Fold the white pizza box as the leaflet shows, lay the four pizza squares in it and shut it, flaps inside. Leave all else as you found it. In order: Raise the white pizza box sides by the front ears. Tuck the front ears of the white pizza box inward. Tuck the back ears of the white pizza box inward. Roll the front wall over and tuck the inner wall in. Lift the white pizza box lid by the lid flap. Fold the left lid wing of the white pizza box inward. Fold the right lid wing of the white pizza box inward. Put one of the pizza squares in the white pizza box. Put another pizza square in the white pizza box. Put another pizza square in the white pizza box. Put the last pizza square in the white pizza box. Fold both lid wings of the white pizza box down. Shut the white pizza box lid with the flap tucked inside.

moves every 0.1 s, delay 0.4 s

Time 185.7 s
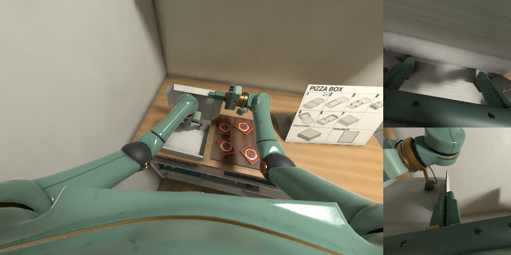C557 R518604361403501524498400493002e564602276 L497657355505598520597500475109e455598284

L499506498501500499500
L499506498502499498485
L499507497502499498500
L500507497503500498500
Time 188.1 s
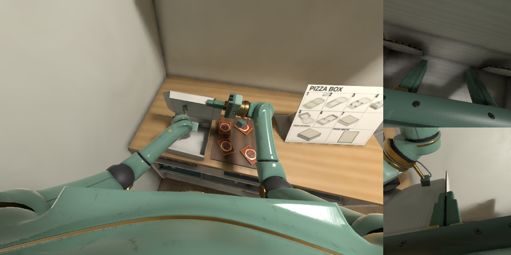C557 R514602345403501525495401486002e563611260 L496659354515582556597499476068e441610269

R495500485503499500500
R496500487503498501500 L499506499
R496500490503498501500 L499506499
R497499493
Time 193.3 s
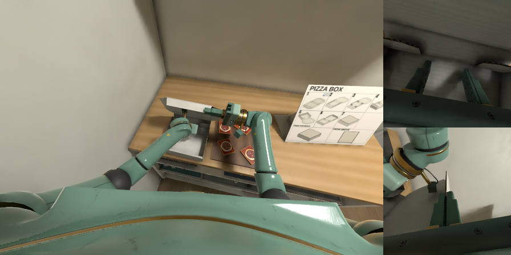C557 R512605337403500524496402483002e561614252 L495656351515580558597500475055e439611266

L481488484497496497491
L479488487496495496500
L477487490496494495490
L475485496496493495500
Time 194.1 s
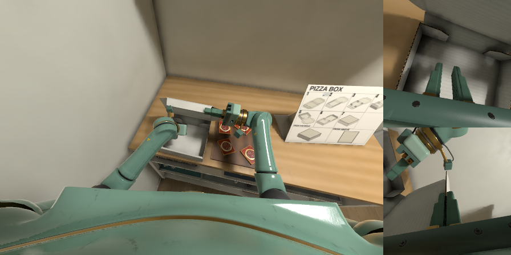C557 R512605337403500524496402483002e561614252 L482645340516582555598492484018e430614255

L469482505496494495500
L472482507496494495500
L476482509496494496500
L482481512496494496500
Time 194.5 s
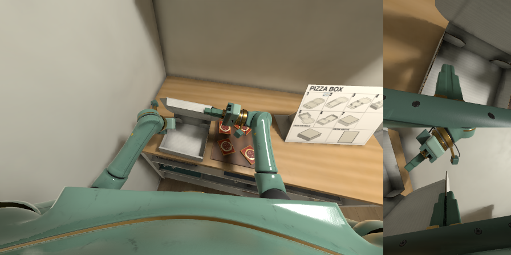C557 R512606337403500524496402483002e561614252 L470638341517584552599485493000e426614254

L487481515496494496500
L493481517496494495500
L496480519496494495500
L497479519496495496500
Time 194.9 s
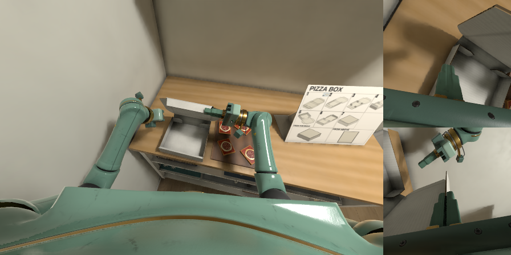C557 R512606337403500524496402483002e561614252 L459630345518586549598478502000e422613257

L497481518496495496500
L498488511
L499495504
L500498500500500500500
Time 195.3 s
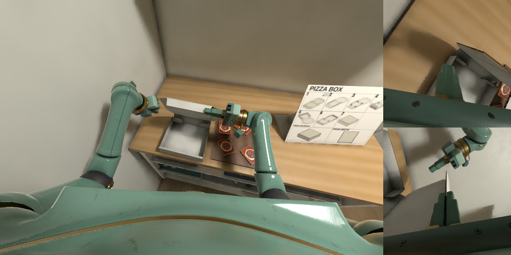C557 R512606337403500524496402483002e561614252 L456622352520587545595472512000e424610266

R500499499500500500500 L500499499
hold
hold
hold
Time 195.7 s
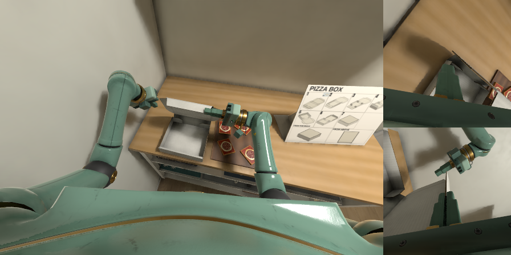C557 R512606337403500524496402483002e561614252 L455618356521588543594469516000e426607272

L499500511
L499499521
L501495525
L504492522
L508491516
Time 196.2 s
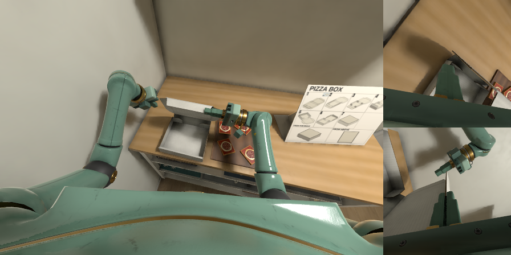C557 R512606337403500524496402483002e561614252 L455618356521588543594469516000e426607272

L511493510
L512496503
L511499498
L506501493
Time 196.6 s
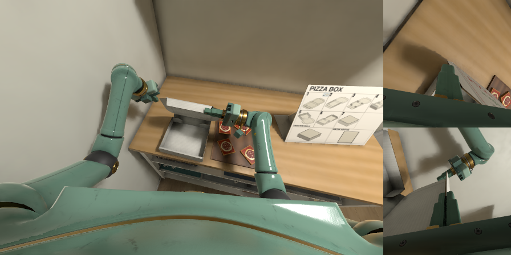C557 R512606337403500524496402483002e561614252 L455617365521588543594469516000e428603280

L500502491
L497503491
L497503491
L498503492
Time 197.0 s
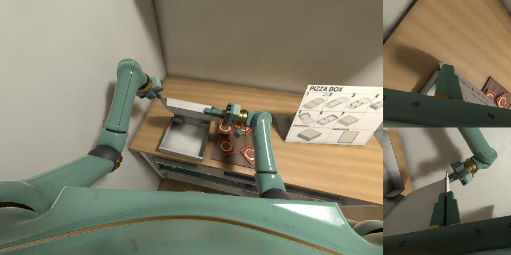C557 R512606337403500524496402483002e561614252 L460615367521588543594470516000e431601282

L499503492
L500502492
L501502492
L503502491
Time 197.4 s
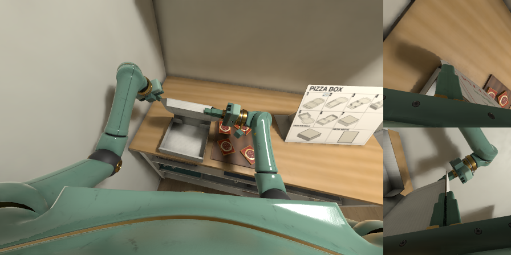C557 R512606337403500524495402483002e561614252 L459616364521588543594469516000e430603280

L504502491500500500500
L506502491
L507502491
L509502491
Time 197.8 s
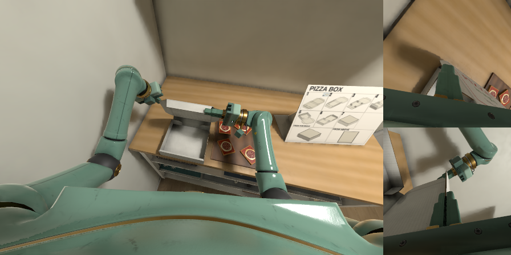C557 R512606337403501522495402483002e562614253 L459617361521588543594469516000e429605277

L511502492
L512501493
L512501494
L512501495
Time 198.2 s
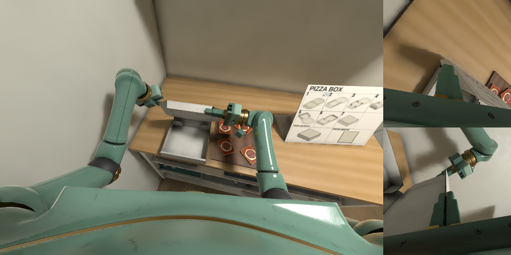C557 R513606337403501523495402483002e563614252 L460618358520588544594470517000e429606275

L512501495
L512500496
L511500497
L511500498
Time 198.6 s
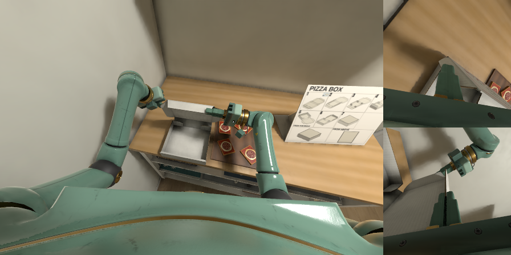C557 R513606337403501525495402483002e562614252 L462618356520588544594470517000e430607273

L510499499
L509499499
L508499500
hold
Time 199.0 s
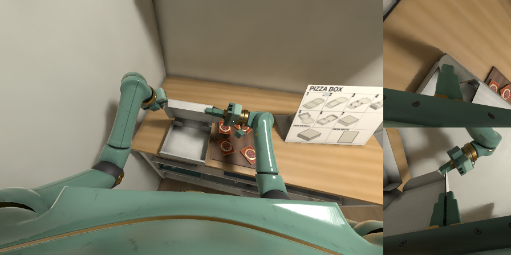C557 R513606338404501526495402483002e561614251 L465619354521588543594470516000e432608272

hold
hold
hold
hold
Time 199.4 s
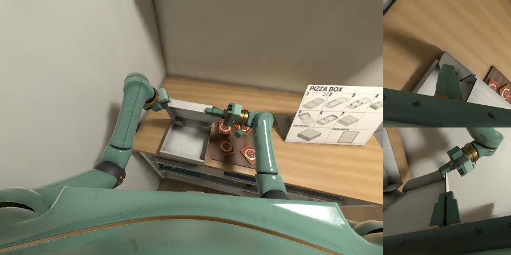C557 R513606338404501526494402483002e561614251 L467619354520588543594470516000e433608272

hold
hold
hold
hold
hold
